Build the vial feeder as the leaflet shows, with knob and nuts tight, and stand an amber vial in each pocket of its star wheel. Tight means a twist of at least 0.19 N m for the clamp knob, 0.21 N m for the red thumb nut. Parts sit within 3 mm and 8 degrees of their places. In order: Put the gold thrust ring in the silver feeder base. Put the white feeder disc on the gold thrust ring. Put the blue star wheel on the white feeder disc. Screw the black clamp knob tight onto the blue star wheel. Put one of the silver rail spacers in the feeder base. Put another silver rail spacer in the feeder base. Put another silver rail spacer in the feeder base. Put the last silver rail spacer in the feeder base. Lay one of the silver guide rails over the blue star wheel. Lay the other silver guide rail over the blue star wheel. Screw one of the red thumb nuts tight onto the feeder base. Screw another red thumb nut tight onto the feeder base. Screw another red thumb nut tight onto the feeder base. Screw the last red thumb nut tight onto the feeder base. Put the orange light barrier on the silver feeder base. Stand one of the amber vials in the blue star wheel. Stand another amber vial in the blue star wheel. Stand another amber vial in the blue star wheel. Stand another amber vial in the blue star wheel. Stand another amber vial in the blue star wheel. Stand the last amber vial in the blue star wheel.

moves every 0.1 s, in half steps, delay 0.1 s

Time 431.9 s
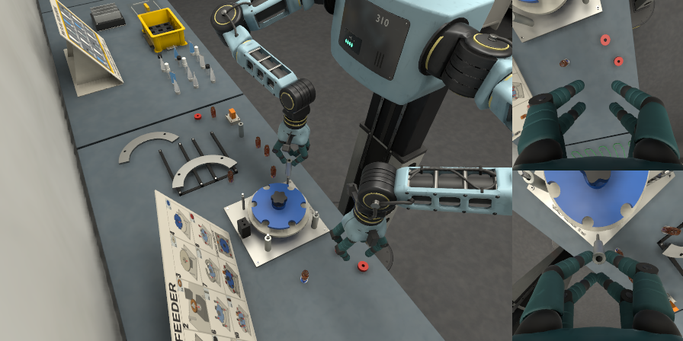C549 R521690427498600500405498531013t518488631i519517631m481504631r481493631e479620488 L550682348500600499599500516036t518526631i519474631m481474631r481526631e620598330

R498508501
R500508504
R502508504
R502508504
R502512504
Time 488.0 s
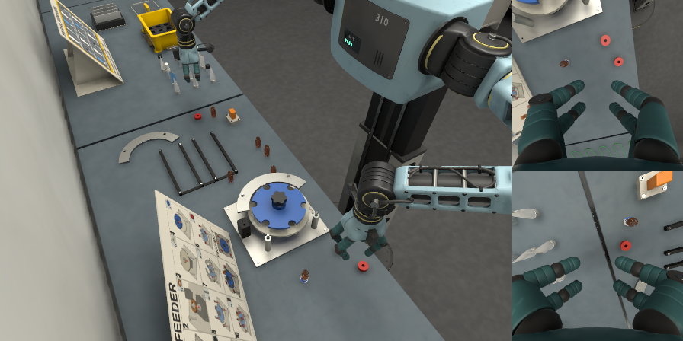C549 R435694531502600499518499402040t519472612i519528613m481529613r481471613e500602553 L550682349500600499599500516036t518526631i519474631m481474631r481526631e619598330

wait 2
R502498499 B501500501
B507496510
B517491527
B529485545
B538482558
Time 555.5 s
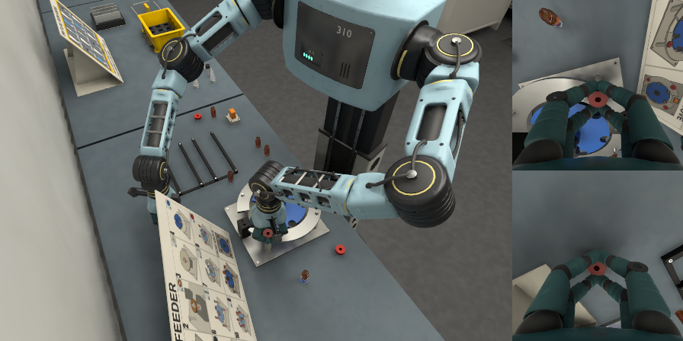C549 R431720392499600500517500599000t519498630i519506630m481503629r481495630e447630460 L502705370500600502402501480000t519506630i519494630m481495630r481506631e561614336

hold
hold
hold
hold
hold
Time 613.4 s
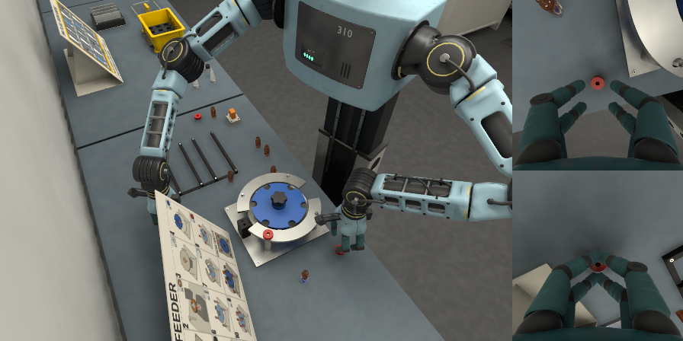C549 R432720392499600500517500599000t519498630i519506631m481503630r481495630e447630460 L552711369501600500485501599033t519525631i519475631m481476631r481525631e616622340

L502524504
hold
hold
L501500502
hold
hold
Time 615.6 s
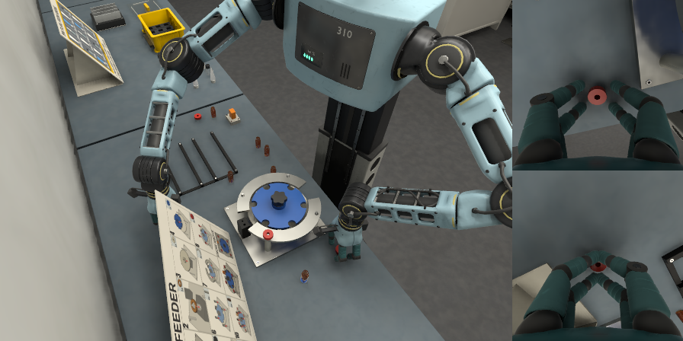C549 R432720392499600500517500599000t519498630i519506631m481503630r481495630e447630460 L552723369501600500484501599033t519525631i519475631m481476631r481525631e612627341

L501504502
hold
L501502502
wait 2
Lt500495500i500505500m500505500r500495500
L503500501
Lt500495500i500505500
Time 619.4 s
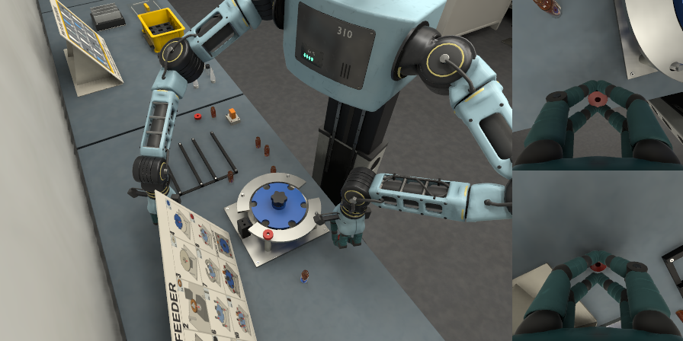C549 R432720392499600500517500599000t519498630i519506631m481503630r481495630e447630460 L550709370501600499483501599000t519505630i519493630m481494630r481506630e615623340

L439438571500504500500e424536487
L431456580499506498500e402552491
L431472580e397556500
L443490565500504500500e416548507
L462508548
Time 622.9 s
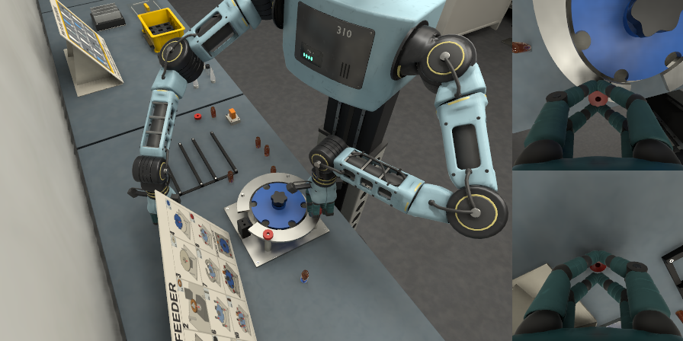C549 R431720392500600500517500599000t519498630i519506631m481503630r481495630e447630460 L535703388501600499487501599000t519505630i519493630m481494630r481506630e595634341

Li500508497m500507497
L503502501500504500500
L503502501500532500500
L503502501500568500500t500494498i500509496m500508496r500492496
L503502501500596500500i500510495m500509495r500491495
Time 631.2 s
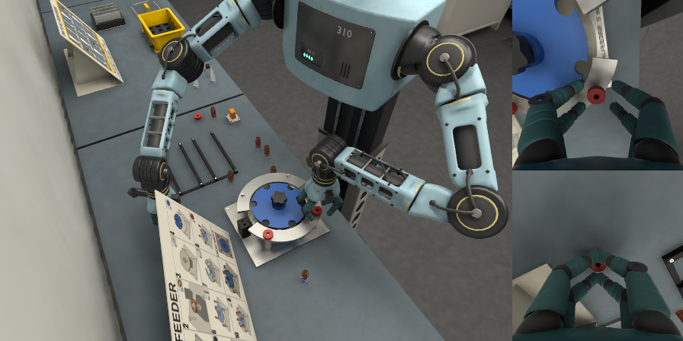C549 R432720392500600500517500599000t519498630i519506631m481503630r481495630e447630460 L536703388500600499594500535037t519527631i519474631m481474631r481526631e596636342

L503498501501384502500e518518518
L501498502500384500500
L501500502498384501500
L501502502498384501500
L501502502498384501500
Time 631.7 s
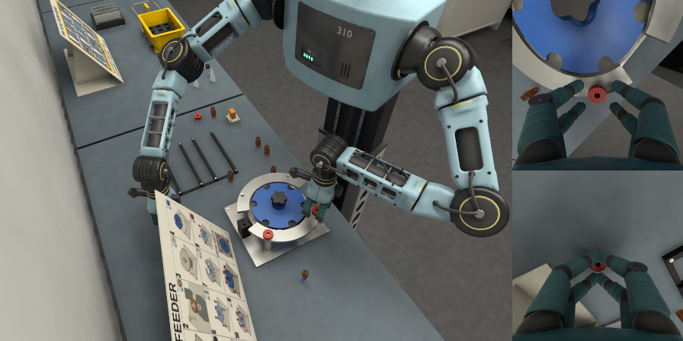C549 R432720392500600500517500599000t519498630i519506631m481503630r481495630e447630460 L536703388501600499541500591037t519527631i519474631m481474631r481526631e600640346

L501502502500388500500
L501502502500404500500e508518521
L501504502500428500500
L501504502498456501500
L501504502
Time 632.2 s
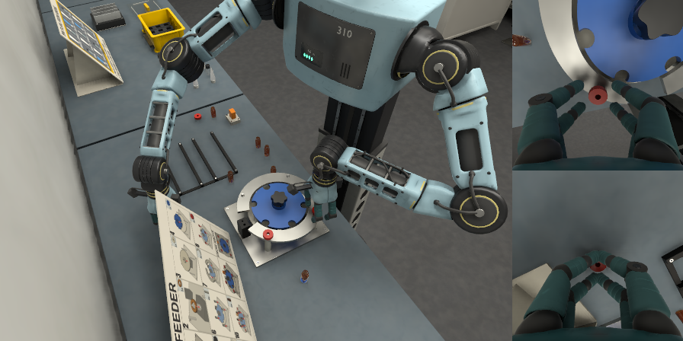C549 R432720392500600500517500599000t519498630i519506631m481503630r481495630e447630460 L536703388502600500477500597037t519527631i519474631m481474631r481526631e603644350

hold
L501502502500498500500
hold
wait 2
Lt500496500i500504500m500504500r500495500
L500498500
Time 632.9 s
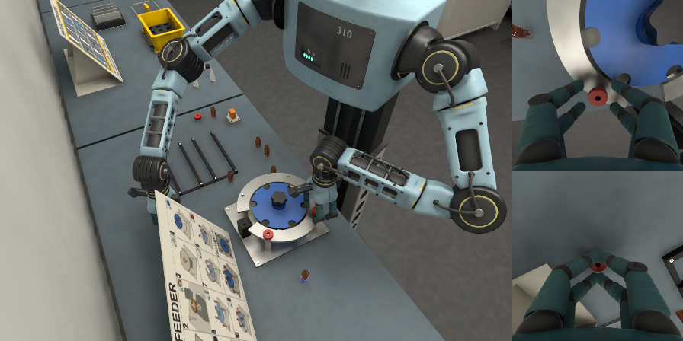C549 R432720392500600500517500599000t519498630i519506631m481503630r481495630e447630460 L536704388501600500471501596037t519527631i519474631m481474631r481526631e603645351

Lt500496500i500504500m500504500r500495500
Lt500496500i500504500m500504500r500495500
L501498502t500496500i500504500m500504500r500495500
Lt500496500i500504500m500504500r500495500
Lt500496500i500504500m500504500r500495500
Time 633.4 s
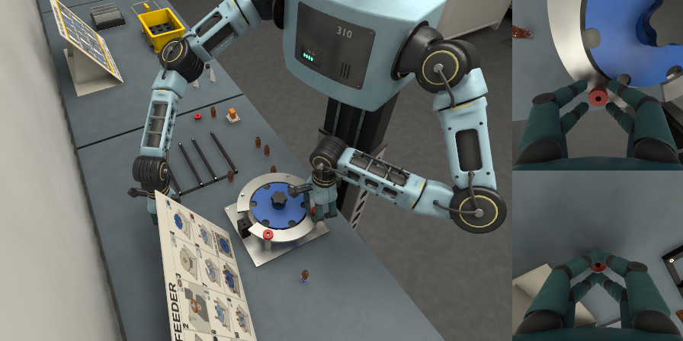C549 R432720392500600500517500599000t519498630i519506631m481503630r481495630e447630460 L535704388501600500471501596025t519521631i519479631m481479631r481520631e603645351

Lt500496500i500504500m500504500r500495500
Lt500496500i500504500m500504500r500495500
Lt500496500i500504500m500504500r500495500
Lt500496500i500504500m500504500r500495500
Lt500496500i500504500m500504500r500495500
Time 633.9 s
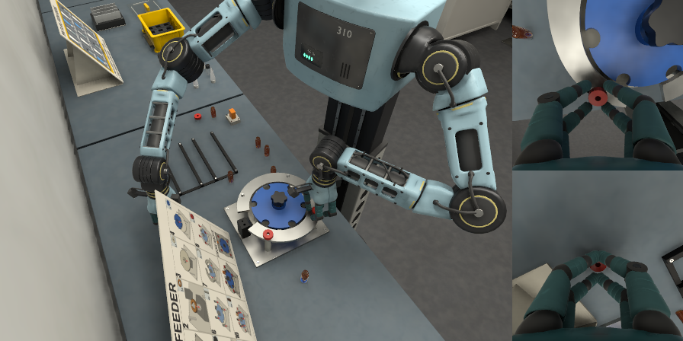C549 R432720392500600500517500599000t519498630i519506631m481503630r481495630e447630460 L535704388501600500471501596014t519515631i519485631m481485631r481513631e603645351

Lt500496500i500499500m500501500r500495500
Lt500496500m500498500r500499500
Lt500499500i500501500m500501500r500499499
Lt500497498i500507498m500506498r500494497
Lt500494497i500512496m500512496r500489495
Lt500496498i500507498m500507498r500492497
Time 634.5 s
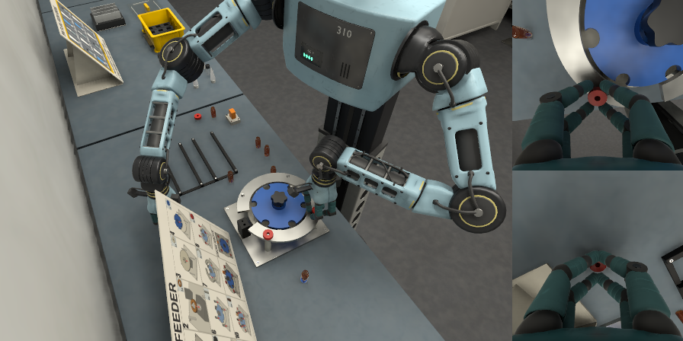C549 R431720392500600500517500599000t519498630i519506631m481503630r481495630e447630460 L535704388501600500471501596006t519510631i519487631m481488631r481509631e603645351

L503500501500504500500i500505498m500505498
L501498502500532500500t500497499i500506498m500505498r500493497
L501498502500566500500
L501498502500596500500
L503498501500610500500t500497499i500506498m500505498r500492497
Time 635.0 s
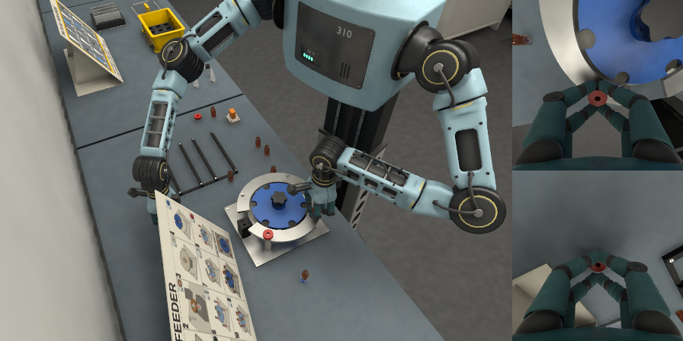C549 R432720392500600500517500599000t519498630i519506631m481503630r481495630e447630460 L535704388501600500483501599000t519508630i519492630m481493629r481506630e602644350

L503498501500616500500t500496498i500507497m500507497r500490496e481472471
L503498501500616500500t500495498i500509496m500508497r500489495e481472471
L502498499500618500500m500509496r500489495e479472472
L502498499500618500500i500509496r500489495e483474475
L502498499500618500500i500509496e481474476
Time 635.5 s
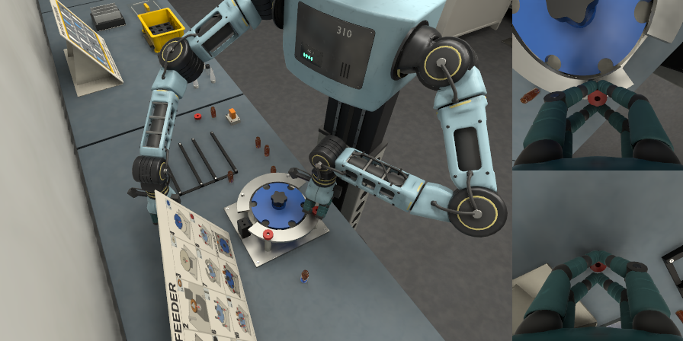C549 R431720392500600500517500599000t519498630i519506631m481503630r481495630e447630460 L536704388501600498556501583000t519506629i519492629m481493629r481506630e599640345

L502498499500618500500t499495498
L502500499500618500500
L503500501502618499500
L502500499502616499500
L502500499500616500500
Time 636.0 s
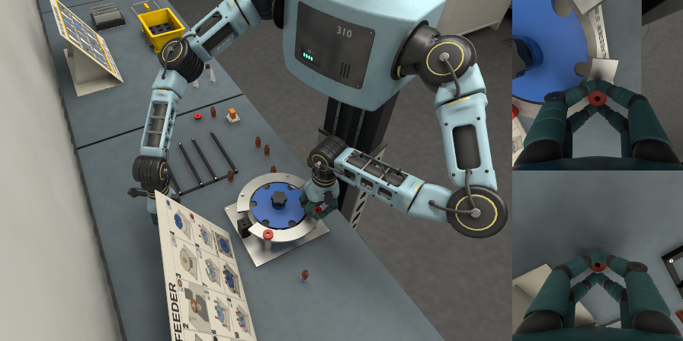C549 R431720392500600500517500599000t519498630i519506631m481503630r481495630e447630460 L536704388499600498599501517000t519506629i519492629m481493629r481505630e596635341

L502500499500618500500
L503498501500618500500e477472480
L503498501500618500500
L503498501500618500500
L503498501500618500500
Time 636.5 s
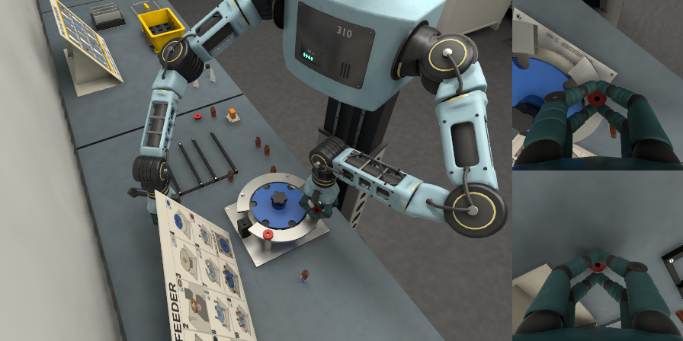C549 R431720392500600500517500599000t519498630i519506631m481503630r481495630e447630460 L537704388498600500581501441000t519505629i519493629m481494629r481504630e592630338

L501498502500618500500
L504498503500618500500
L504498503499618498500
L504500503499618498500e469470487
L504500503500618500500i500509496r500490495e467468488
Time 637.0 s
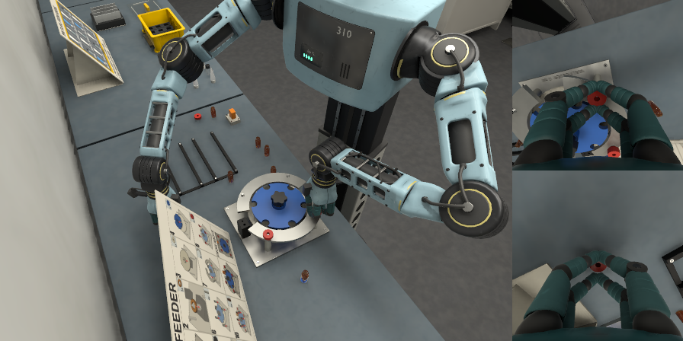C549 R431720392500600500517500599000t519498630i519506631m481503630r481495630e447630460 L537704387498600501514501401000t519504629i519493629m481494629r481503629e588626335

L504500503500618500500m500508497
L504498503500616500500
L504498503500616500500
L504500500500618500500
L504500500500618500500
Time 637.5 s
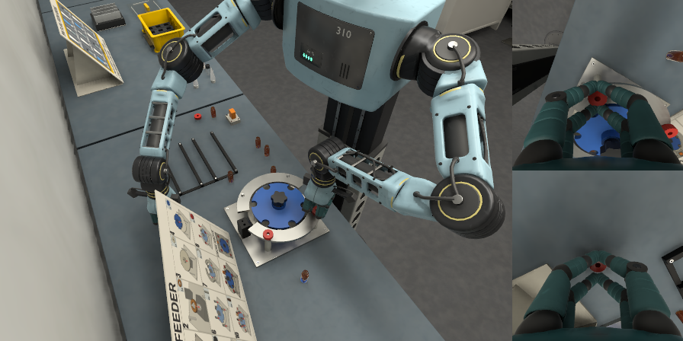C549 R431720392500600500517500599000t519498630i519506631m481503630r481495630e447630460 L536704387500600502439501421000t519505629i519494629m481496629r481503629e582620333

L504500500500618500500
L503500501500618500500
L504500500500618500500
L504500500500618500500
L504498500500618500500e460458500
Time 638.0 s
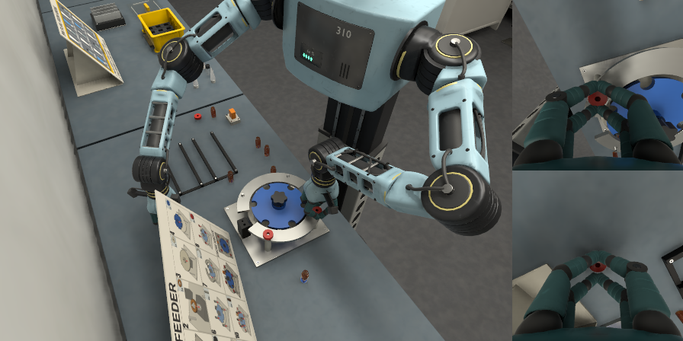C549 R431720392500600500517500599000t519498630i519506631m481503630r481495630e447630460 L536704387501600502401501489000t519505629i519495629m481496629r481503629e576614332

L504498500498618501500e458456501
L504498500498614501500
L504498500500584500500
L503498501500550500500
hold
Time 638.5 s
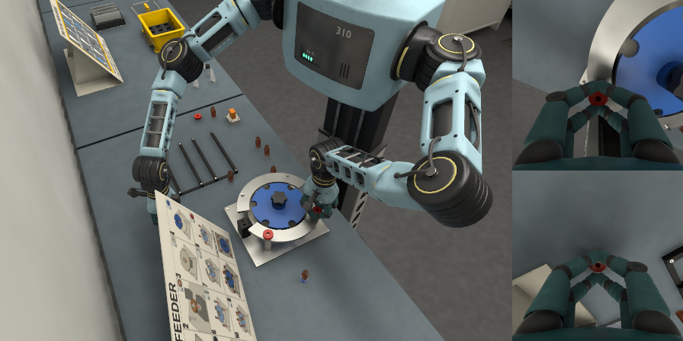C549 R431720392500600500517500599000t519498630i519506631m481503630r481495630e447630460 L536704387501600500421501561000t519505629i519495629m481496629r481504630e569606332

hold
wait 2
Li500507497
Lt500501500i500502499m500501499r500496498
Lt500512502i500490502m500489502r500510501
Lt499520502i500481502m500479502r500520501
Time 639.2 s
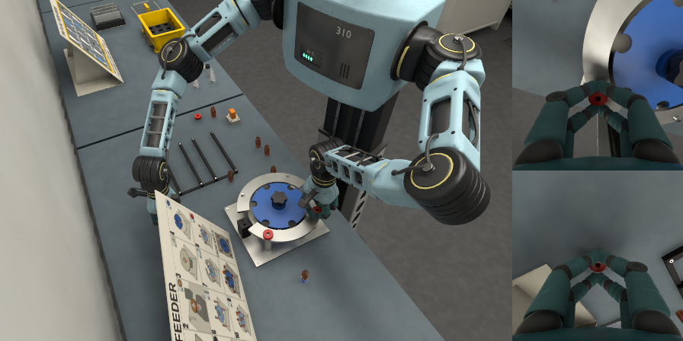C549 R431720392500600500517500599000t519498630i519506631m481503630r481495630e447630460 L536704387501600500427501568000t519505629i519495629m481496629r481504630e568605332

Lt499520502i500479502m500478502r500522501
Lt499514501i500481501m500483501r500520501
Lt500505500i500492500m500492500r500509500
Lt500501500i500498500m500498500r500502500
Lt500499500
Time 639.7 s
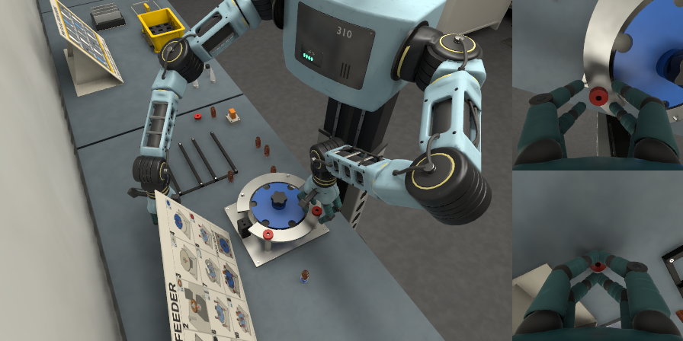C549 R432720392500600500517500599000t519498630i519506631m481503630r481495630e447630460 L536704387501600500427501568038t518527631i519473631m481474631r481527631e568605332

L503496501
L502490499
L502490499500488500500
L502492499500472500500
L501496502500444500500
L501498502500420500500
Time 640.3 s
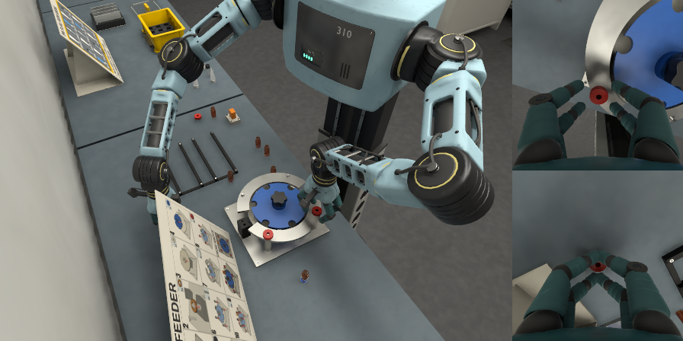C549 R431720392500600500517500599000t519498630i519506631m481503630r481495630e447630460 L536703387501600501423501564036t518526631i519474631m481474631r481526631e569605332

L501500502500400500500
L500500500500392500500
L500500500500388500500
L501498502500388500500
L503498501500388500500
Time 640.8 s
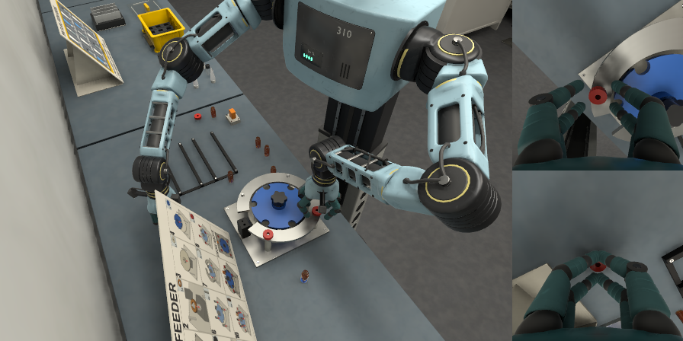C549 R431720392500600500517500599000t519498630i519506631m481503630r481495630e447630460 L536702387501600502400501507036t518526631i519474631m481474631r481526631e574611332

L503500501500388500500
L501500502500388500500
L501500502500388500500
L502500504500388500500
L502500504500388500500
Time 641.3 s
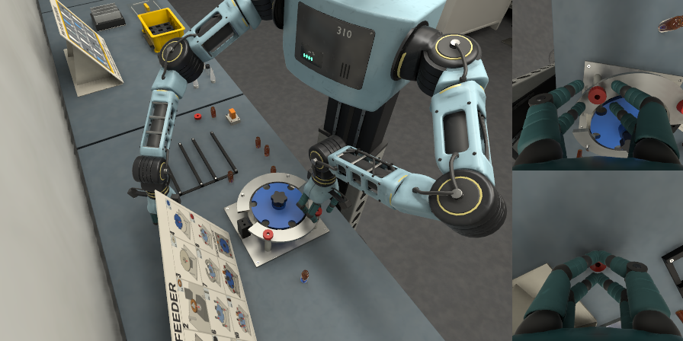C549 R432720392500600500517500599000t519498630i519506631m481503630r481495630e447630460 L536702387500600502423501436036t518526631i519474631m481474631r481526631e581617332

L501500502500388500500
L501500502500386500500
L503500501500386500500
L503500501500386500500e519522511
L503500501498388501500
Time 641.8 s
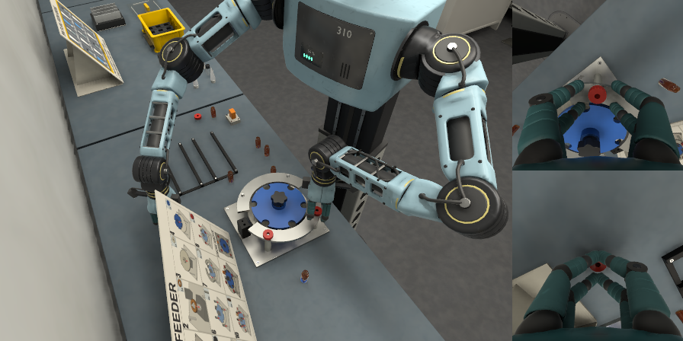C549 R432720392500600500517500599000t519498630i519506631m481503630r481495630e447630460 L536702387499600502490501401036t518526631i519474631m481474631r481526631e586623334

L501500502500388500500
L503500501500388500500
L502500499500388500500
L502498499500388500500
L502498499500388500500
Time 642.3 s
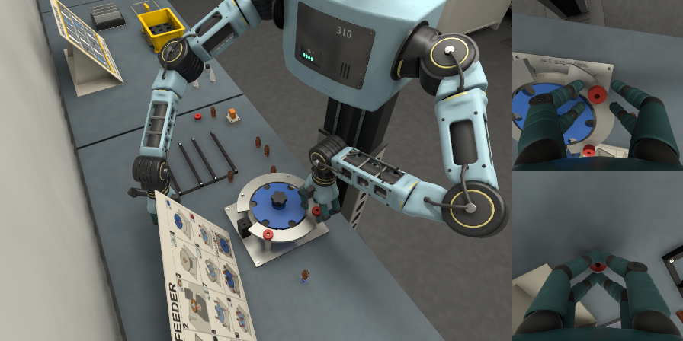C549 R431720392500600500517500599000t519498630i519506631m481503630r481495630e447630460 L537702388499600500561501421036t518526631i519474631m481474631r481526631e590628336

L501500502500388500500
L501500502498388501500e515520512
L502500504498388501500e513520513
L502500504498386501500e514518515
L502500504500386500500e517520516
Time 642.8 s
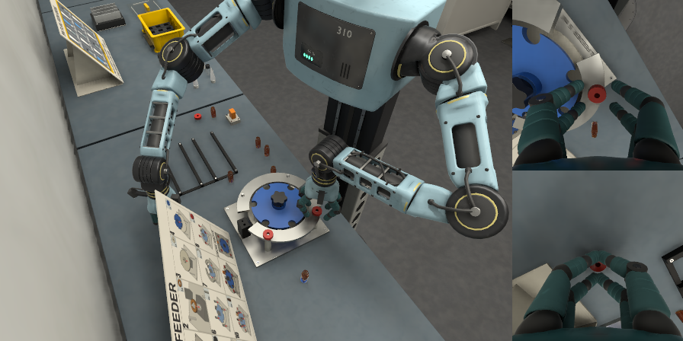C549 R432720392500600500517500599000t519498630i519506631m481503630r481495630e447630460 L536702388499600499598501478036t518526631i519474631m481474631r481526631e594632339

L501500502500386500500
L501500502500388500500
L502500504500388500500
L502500504498388501500
L501500502498388501500
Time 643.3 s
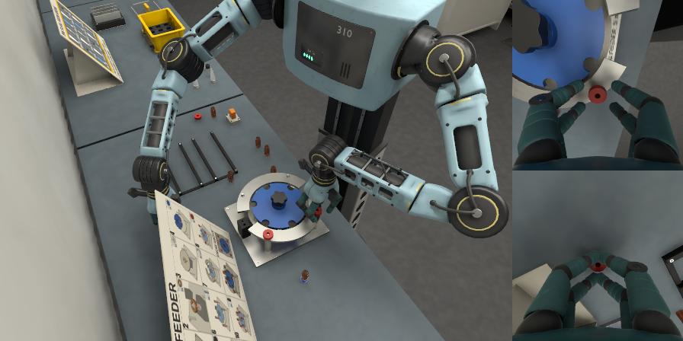C549 R432720392500600500517500599000t519498630i519506631m481503630r481495630e447630460 L536702388500600499585500552036t518526631i519474631m481474631r481526631e597637343

L501498502498388501500e514520520
L501498502498388501500e513520518
L501498502500388500500
L503500501500390500500
L502502499500406500500
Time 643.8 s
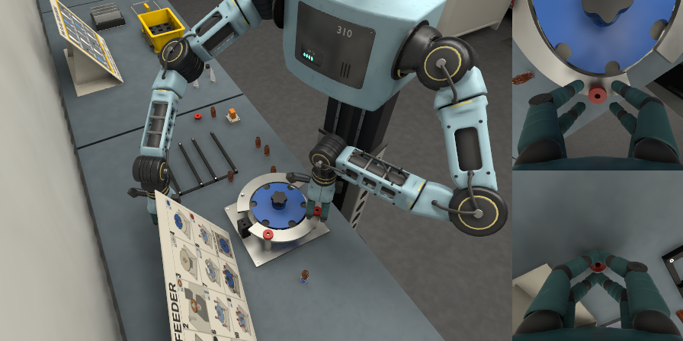C549 R432720392500600500517500599000t519498630i519506631m481503630r481495630e447630460 L536702388501600499525501597036t518526631i519474631m481474631r481526631e600641347

L503506501498428501500
L503508501498456501500
hold
L503504501
hold
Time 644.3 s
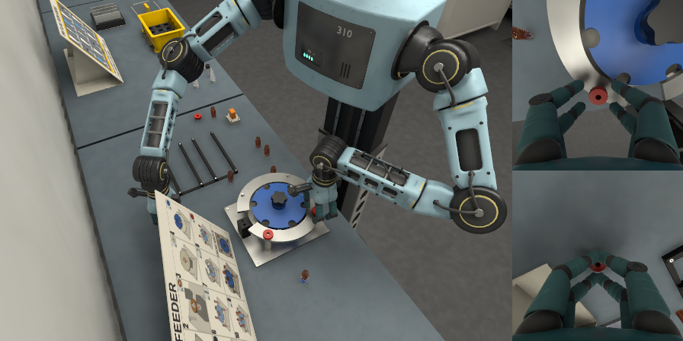C549 R432720392499600500517500599000t519498630i519506631m481503630r481495630e447630460 L536703388502600500471501596036t518526631i519474631m481474631r481526631e603644350

hold
hold
Lt500495500i500505500m500505500r500495500
L501500502
L499500503t500495500i500505500m500505500r500495500
Lt500495500i500505500m500505500r500495500
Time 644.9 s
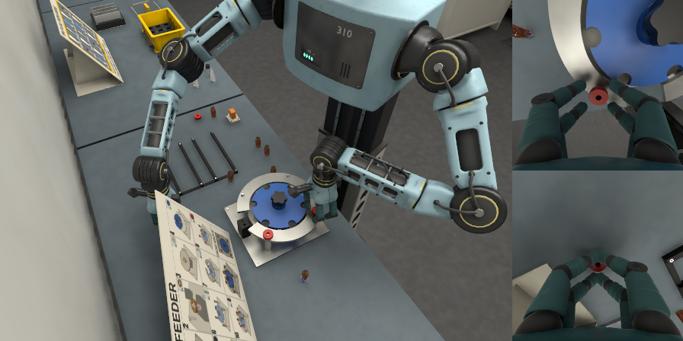C549 R432720392500600500517500599000t519498630i519506631m481503630r481495630e447630460 L536704388501600500471501596028t518522631i519477631m481478631r481522631e603644351

Lt500495500i500505500m500505500r500495500
Lt500495500i500505500m500505500r500495500
Lt500495500i500505500m500505500r500495500
Lt500495500i500505500m500505500r500495500
Lt500495500i500505500m500505500r500495500
